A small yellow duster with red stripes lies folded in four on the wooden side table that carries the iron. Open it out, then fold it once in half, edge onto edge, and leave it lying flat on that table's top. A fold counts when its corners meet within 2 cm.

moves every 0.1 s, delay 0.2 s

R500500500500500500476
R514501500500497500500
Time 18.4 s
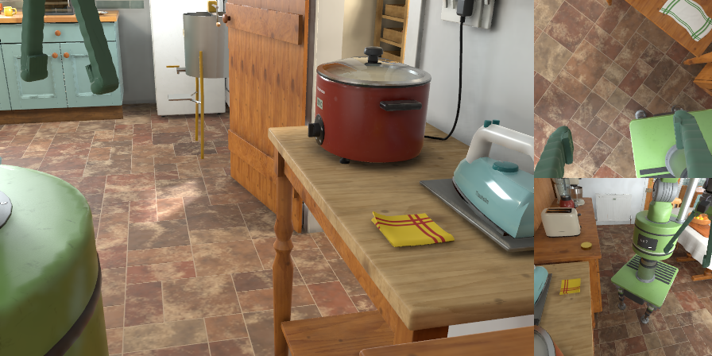C522 R425546458500600500584500446140e429407380

R536504501500493499460
R550506501500491499460
R551507502500491498460
R550508501500491498460
R549508501500490497460
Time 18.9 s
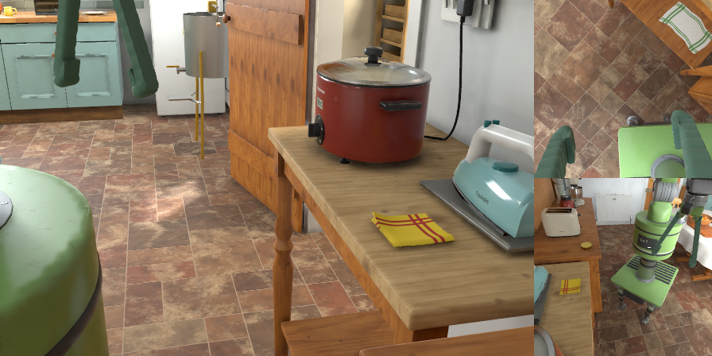C522 R442548459500600500590500456131e433407381

R549509501501491497460
R547510501501491497460
R546510502500491497460
R546511502500491497460
R545511502500492496460
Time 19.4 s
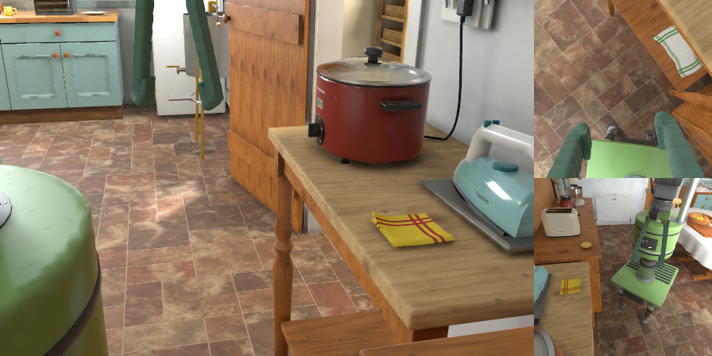C522 R468553460503600501596498473087e443410386

R543511500500492496460
R542512501500492497468
R542513501500492497500
R541513501500493497500
R539513501500493497500
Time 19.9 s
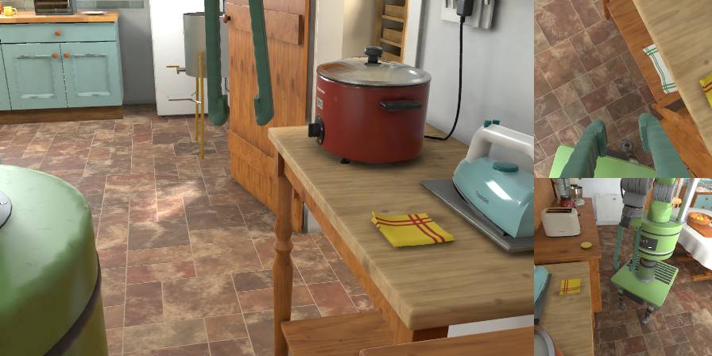C522 R493560461506600501599494488042e454416392

R538515501500493496500
R538516502500493496500
R537516501500493497500
R536518501500493497500
R535519501500493497500
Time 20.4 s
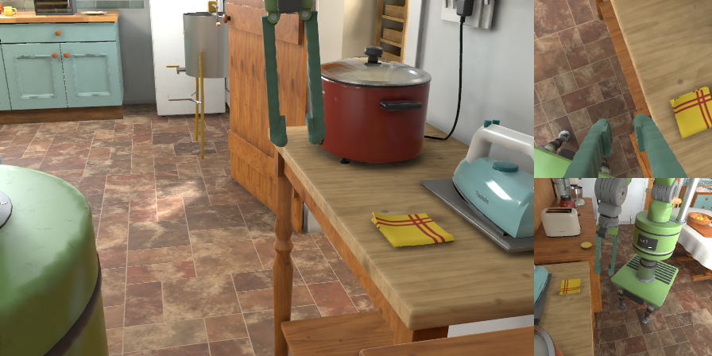C522 R515568462510600502600490502032e466423398

R534519501500493497500
R534520501500494497500
R533521501500494496500
R532522501501494496500
R530522501501494497500
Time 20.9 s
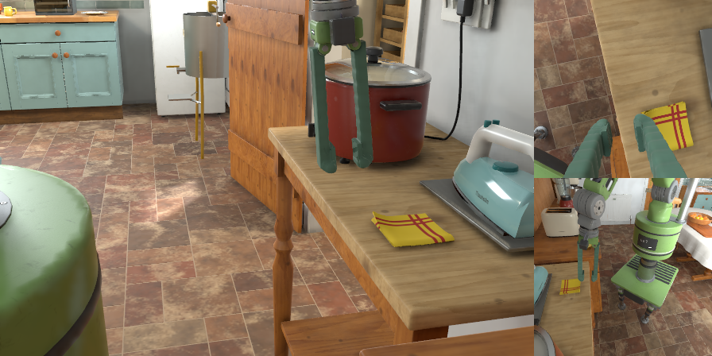C522 R534579463513599502598487515032e477433403

R522516500500496497500
R509507500
R501500500
hold
R500500500500500500500
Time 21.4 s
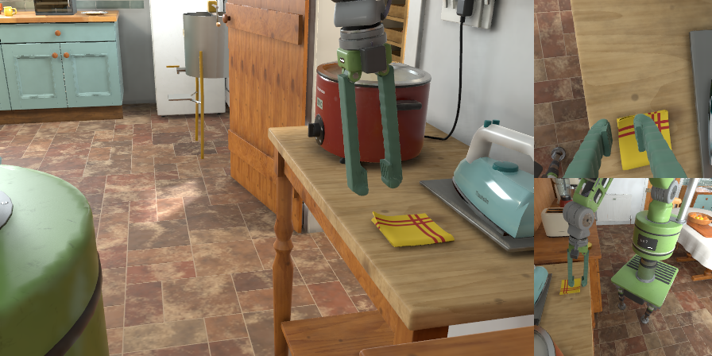C522 R545587464516599504596483522032e485442406

R501509502
R505521504500501500500
R506526505
R503523503
R500513500
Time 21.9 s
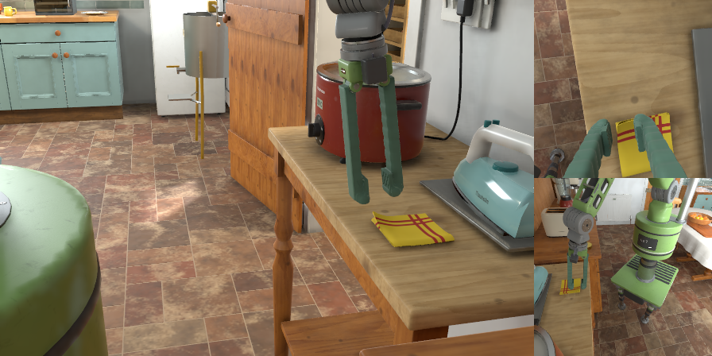C522 R547593465516599503596484521032e487445407

hold
R500501500
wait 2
R500501500
R500504500
R500506500
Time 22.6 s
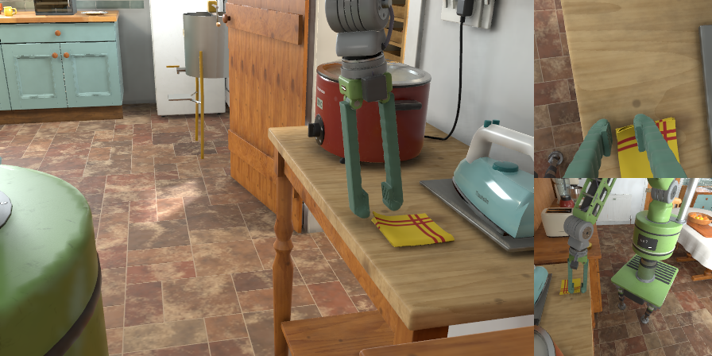C522 R547598465516599503596483521032e488449410

R500506500
R500505500
R500505500
R500505500
R500506500
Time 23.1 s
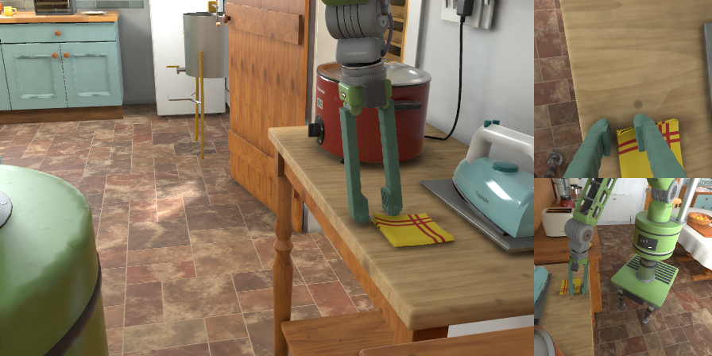C522 R547601465516599503596483521032e489451410

R500500500
hold
hold
hold
hold
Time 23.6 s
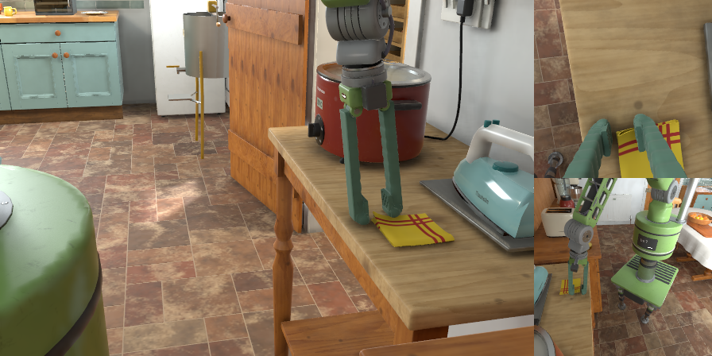C522 R547601465516599503596483521032e489451410

hold
R501499500499501504500
R501498500499501509500
R501497500498500511500
R500497500498500510500
